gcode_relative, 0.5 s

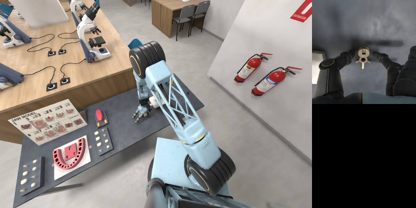R 486 407 27, -3 2 -100, -71 71 3, 49, tips 0 -37 176, 30 125 157, 0 35 178, -30 125 157. Camera 9 215 998, 54 9 -84, 16 -99 0

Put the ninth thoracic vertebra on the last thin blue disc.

G91 G1 X-0.5 Y-0.8 Z0.2 A0.2 B0.1 C0.0 S34.5
M100 (thumb) 0.0 9.6 0.1
M100 (middle) 0.0 -8.4 -0.2
